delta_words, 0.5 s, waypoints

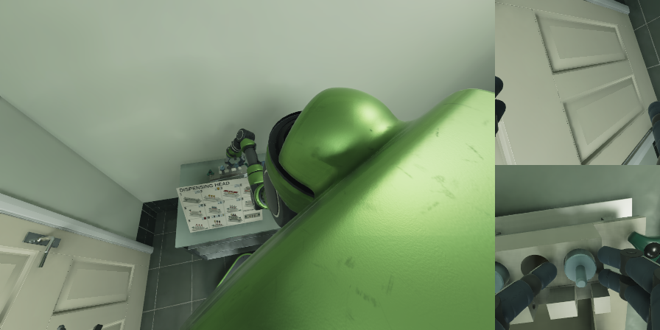R -74 844 597, 2 100 1, 98 -2 21, 37, tips 0 -28 145, 12 26 146, -12 26 146. L -570 808 -163, -65 71 28, 65 71 -27, 126, tips 0 75 145, 12 -74 147, -12 -74 147. Base. Head -52 55. Camera 992, 0 82 57, 100 0 0

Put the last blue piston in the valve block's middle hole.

R right 23 up 50 near 4 cw 3 open 7t500497500i500503500m500504500 L right 0 B500500500 E500500
